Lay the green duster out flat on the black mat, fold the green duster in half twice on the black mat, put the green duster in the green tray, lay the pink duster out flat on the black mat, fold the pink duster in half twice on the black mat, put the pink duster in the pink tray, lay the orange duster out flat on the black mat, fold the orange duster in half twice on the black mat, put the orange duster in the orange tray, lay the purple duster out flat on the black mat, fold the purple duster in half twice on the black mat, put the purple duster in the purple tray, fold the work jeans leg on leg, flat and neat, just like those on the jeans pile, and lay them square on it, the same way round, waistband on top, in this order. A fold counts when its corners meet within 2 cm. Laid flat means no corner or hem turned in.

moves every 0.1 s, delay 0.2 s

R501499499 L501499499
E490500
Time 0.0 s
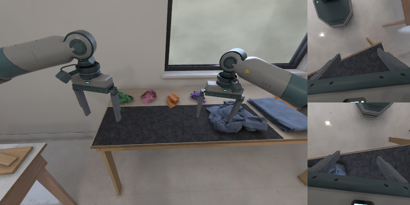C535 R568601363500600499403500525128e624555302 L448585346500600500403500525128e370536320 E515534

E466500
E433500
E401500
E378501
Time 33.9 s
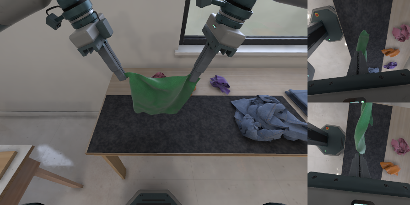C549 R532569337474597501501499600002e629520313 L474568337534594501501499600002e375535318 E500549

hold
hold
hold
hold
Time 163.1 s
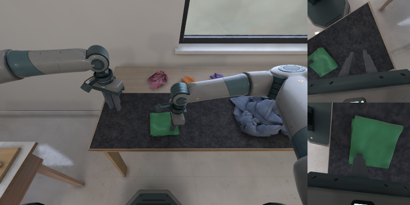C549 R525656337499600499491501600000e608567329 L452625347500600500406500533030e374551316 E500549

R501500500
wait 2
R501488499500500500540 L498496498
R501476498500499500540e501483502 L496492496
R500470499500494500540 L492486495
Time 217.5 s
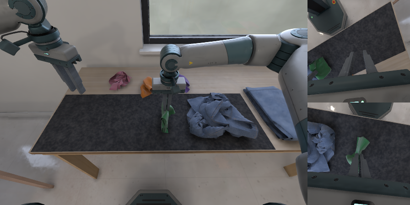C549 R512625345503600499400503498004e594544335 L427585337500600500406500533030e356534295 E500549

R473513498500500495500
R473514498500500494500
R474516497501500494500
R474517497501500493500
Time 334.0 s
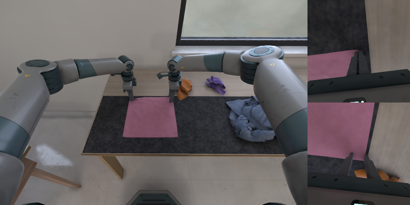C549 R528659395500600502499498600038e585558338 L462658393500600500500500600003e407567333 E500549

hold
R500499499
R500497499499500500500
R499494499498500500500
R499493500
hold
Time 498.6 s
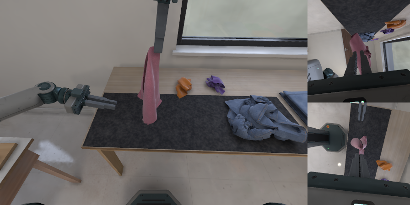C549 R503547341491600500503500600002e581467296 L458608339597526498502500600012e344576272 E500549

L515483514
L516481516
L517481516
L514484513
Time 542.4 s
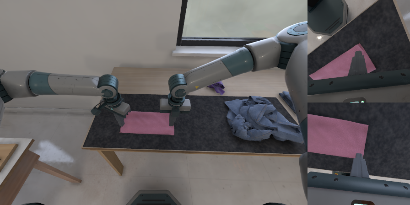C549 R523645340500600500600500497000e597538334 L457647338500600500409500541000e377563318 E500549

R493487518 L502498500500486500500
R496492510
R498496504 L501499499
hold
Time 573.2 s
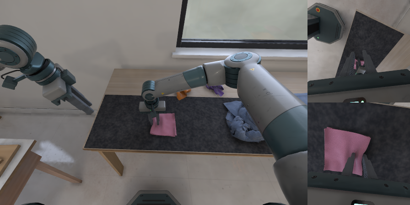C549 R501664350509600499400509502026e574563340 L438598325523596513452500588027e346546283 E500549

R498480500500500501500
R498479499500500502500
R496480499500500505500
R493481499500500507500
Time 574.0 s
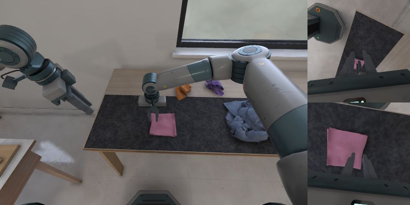C549 R498653350503600500400503502026e577557340 L438598325523596513452500588027e346546283 E500549

R500498499500500501500
hold
hold
hold
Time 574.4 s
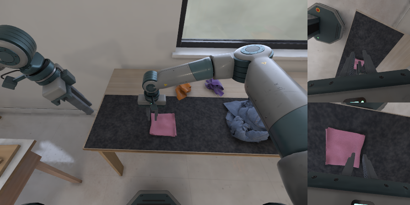C549 R497652350501600499400501502026e578557340 L438598325523596513452500588027e346546283 E500549

R500502498500500500474
R499506498
R497510499
R496512499
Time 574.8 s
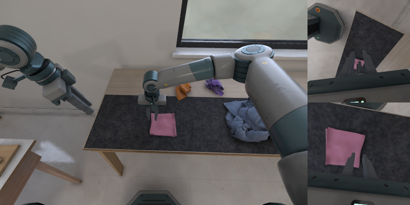C549 R497652350501600499400501502008e578557340 L438598325523596513452500588027e346546283 E500549

R496511500
R497509500
hold
R500503499
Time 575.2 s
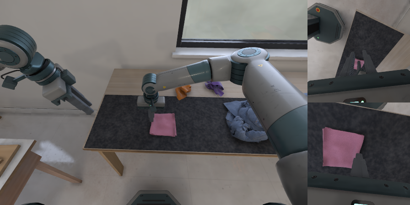C549 R495656350501600499400501502000e576560340 L438598325523596513452500588027e346546283 E500549

hold
hold
hold
R501500499
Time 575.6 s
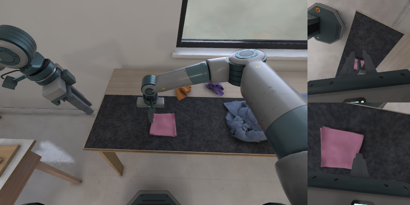C549 R495657350501600499400501502000e575561340 L438598325523596513452500588027e346546283 E500549

R501501498
R502504498
R502505498
R502506499
R502506500
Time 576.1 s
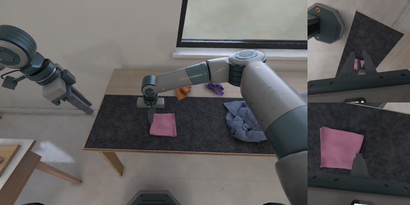C549 R495658350501600499400501502000e576561340 L438598325523596513452500588027e346546283 E500549

R503507500
R503507500
R503506500
R503506499
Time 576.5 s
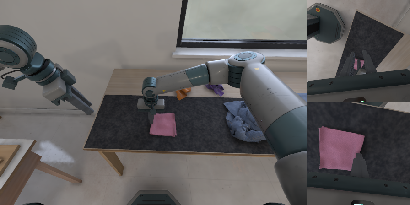C549 R496660350501600499400501502000e576563339 L438598325523596513452500588027e346546283 E500549

R504506499
R505506498
R505505499
R504504498
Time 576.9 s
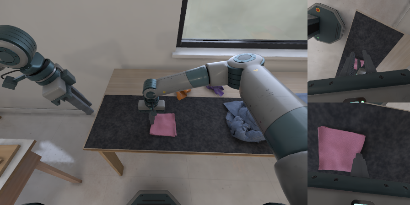C549 R496662350501600499400501502000e576564339 L438598325523596513452500588027e346546283 E500549

hold
hold
hold
hold
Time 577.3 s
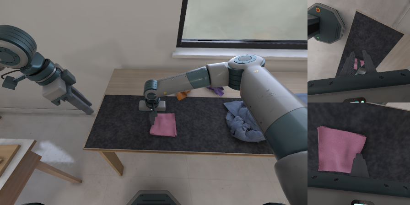C549 R497663350500600500400500502000e577565339 L438598325523596513452500588027e347546283 E500549

hold
R504500499
R504496498
R503492498
R502487498
R502484499500500497500e494486502
R502483499500500495500
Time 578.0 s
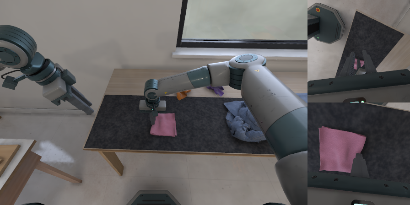C549 R498661350501600499400501502000e577563339 L438598325523596513452500588027e346546283 E500549

R503486499500500493500
R503490499500500493500
R503494499
hold
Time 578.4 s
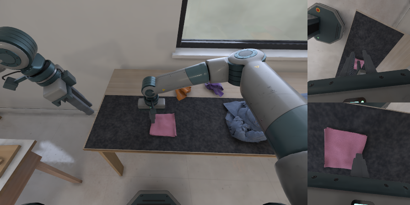C549 R498658350507600499400507502000e574560340 L438599325523596513452500588027e346546283 E500549

hold
R501498499
hold
hold
R501499499500500500540
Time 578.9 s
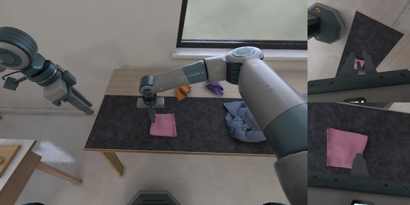C549 R499657350509600499400509502000e573559340 L438599325523596513452500588027e346546283 E500549

R501499499500500500540
R501499499500500500525
hold
hold
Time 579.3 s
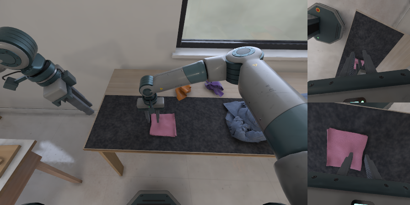C549 R499657350509600499400509502044e573559340 L438599325523596513452500588027e346546283 E500549

hold
R502502499
R503505499
R504509499
R504512499
R503515499
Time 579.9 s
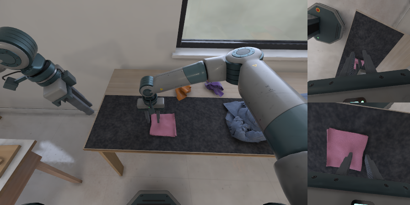C549 R499659350509600499400509502044e573560340 L438599325523596513452500588027e346546283 E500549

R503516499
R502514499
R502510499
hold
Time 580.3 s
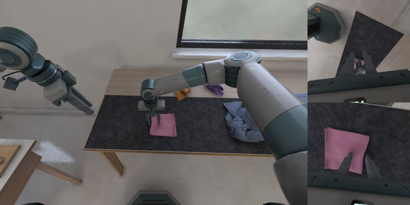C549 R500664350509600499400509502044e573563340 L438599325523596513452500588027e346546282 E500549

hold
hold
R504501500500500500490
R506500500
hold
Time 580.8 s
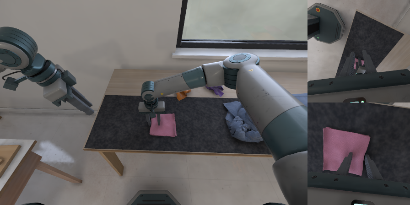C549 R500665350509600499400509502044e573564340 L438599325523596513452500588027e346546283 E500549

R505500499500500500497
hold
hold
hold
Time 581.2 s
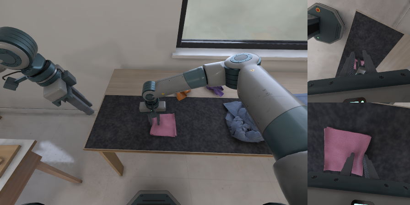C549 R501665350509600499400509502030e574564340 L438599325523596513452500588027e346546283 E500549

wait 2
R504500499500500500490
R507500499500500500490
hold
R505500499
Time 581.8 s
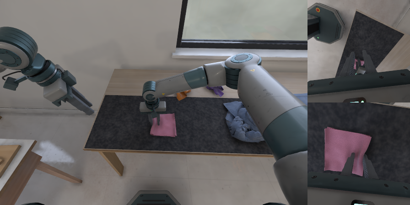C549 R502665350509600499400509502021e575564340 L438599325523596513452500588027e346546283 E500549

hold
hold
R502500499500500500504
hold
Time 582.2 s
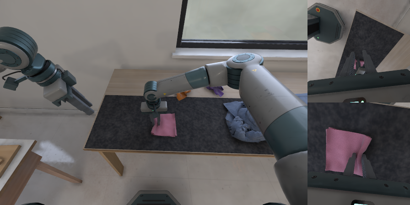C549 R503665350509600499400509502021e576564339 L438599325523596513452500588027e346546283 E500549

R501500499500500500497
hold
hold
hold
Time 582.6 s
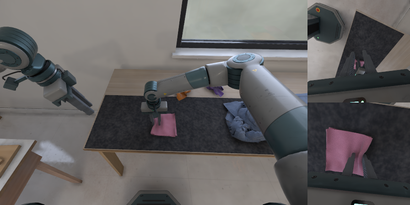C549 R503665350509600499400509502022e576564339 L438599325523596513452500588027e346546283 E500549

R502500499501500500490
R503501499501500500490
R504501499500500500493
R503501499500500500493
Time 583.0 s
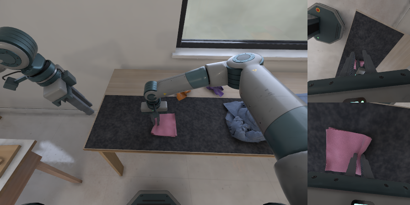C549 R503665350509600500400509502013e576564339 L438599325523596513452500588027e346546283 E500549

R503501499500500500494
R502502499500500500495
R502502499500500499495
hold
hold
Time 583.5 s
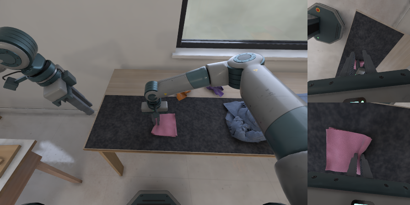C549 R503665350509600500400509502010e576564340 L438599325523596513452500588027e346546283 E500549

hold
hold
hold
R502502499500500500515
R502502499500500500514
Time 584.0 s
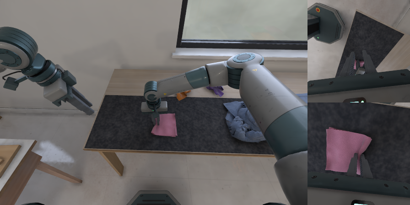C549 R503665350509600500400509502010e576563340 L438599325523596513452500588027e347546283 E500549

hold
hold
hold
hold
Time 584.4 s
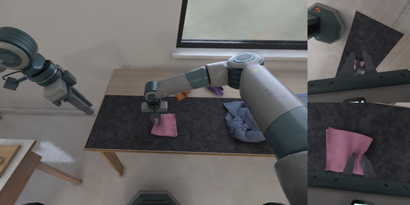C549 R503665350510600500400510502024e576564340 L438599325523596513452500588027e346546283 E500549

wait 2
R501496499
R501491499
R501486500
R500482500
R499479499
R498479498
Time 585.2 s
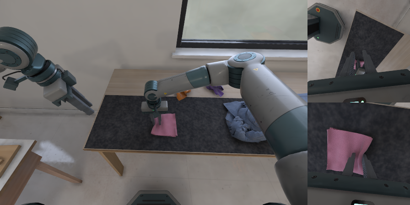C549 R503663350509600500400509502024e576561339 L438599325523596513452500588027e346546282 E500549

R498482498
R497487499
R498492500
hold
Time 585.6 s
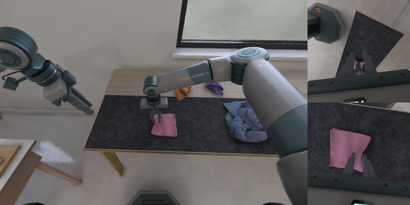C549 R503657350509600500400509502024e576558340 L438599325523596513452500588027e346546282 E500549

hold
hold
R501499499500500500534
hold
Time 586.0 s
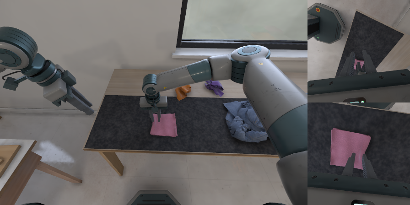C549 R502655350509600500400509502024e576558340 L438599325523596513452500588027e346546282 E500549

hold
hold
hold
hold
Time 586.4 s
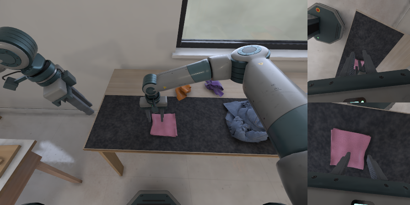C549 R502655350509600500400509502058e576558340 L438599325523596513452500588027e346546282 E500549

R501504497
R500508496500500501503
R500513495
R500516495500500502497
R500518496
R500518497
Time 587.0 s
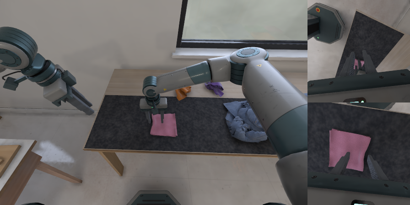C549 R502659349509600500400509502059e576560340 L438599325523596513452500588027e346546282 E500549

R500516498
R500511499
R500506499
hold
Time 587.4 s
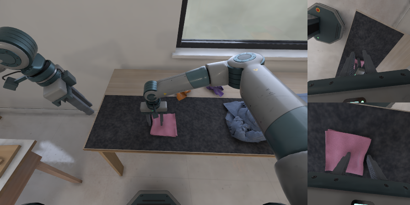C549 R502664349508600499400508502057e576564339 L438599325523596513452500588027e346546282 E500549

R501501499
hold
hold
R504501499500500500488
R507501499
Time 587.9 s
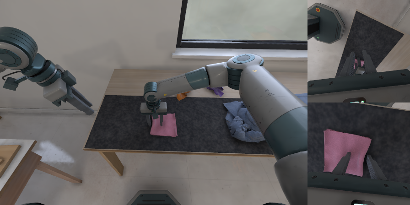C549 R502665349507600499400507502056e576564339 L438599325523596513452500588027e346546283 E500549

R507500499
R506500499500500500497
hold
hold
